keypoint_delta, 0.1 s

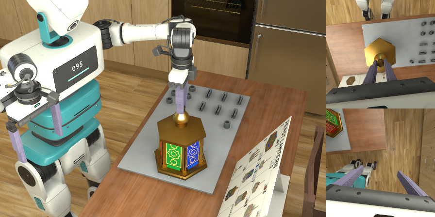R -360 830 917, 0 100 0, -57 0 -82, 128. L 54 863 1134, 2 100 0, 32 0 95, 25. Base. Camera 1997, -1 61 79, 100 1 0

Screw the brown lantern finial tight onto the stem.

R500500500 L500500501511500487489500509 B500500500
